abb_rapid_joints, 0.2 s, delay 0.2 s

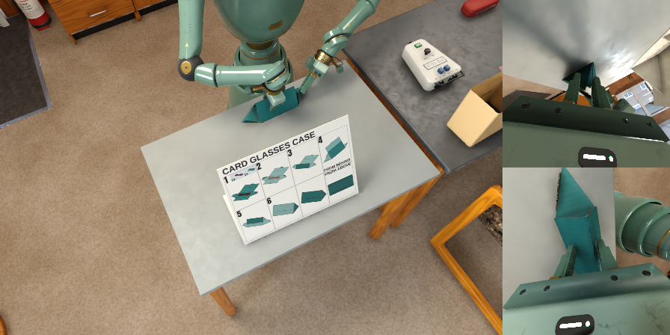R joints 44 30 -58 102 107 -132 15, 380 -150 49, -24 0 -97, -97 -1 24, 40. L joints 37 36 -71 109 59 -44 -50, 381 -5 44, 21 -72 -66, 75 -31 58, 22. Torso joints 324. Base. Camera 1178 -553 1201, -45 17 -88, 45 89 -6
T_ROB_R: MoveAbsJ [44.5,30.0,-57.9,101.8,106.6,-131.9,15.5], vmax, fine, tool0;
T_ROB_R: g_MoveTo 40.5;
T_ROB_L: MoveAbsJ [37.1,35.6,-71.0,109.2,59.5,-44.1,-50.5], vmax, fine, tool0;
T_ROB_L: g_MoveTo 22.3;
Set_torso [323.7];
Set_base [0.0,0.0,0.0];

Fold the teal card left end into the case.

T_ROB_R: MoveAbsJ [44.1,29.9,-57.9,101.3,106.2,-131.7,15.0], vmax, fine, tool0;
T_ROB_R: g_MoveTo 38.9;
T_ROB_L: MoveAbsJ [37.0,34.8,-70.9,109.1,58.8,-44.7,-49.7], vmax, fine, tool0;
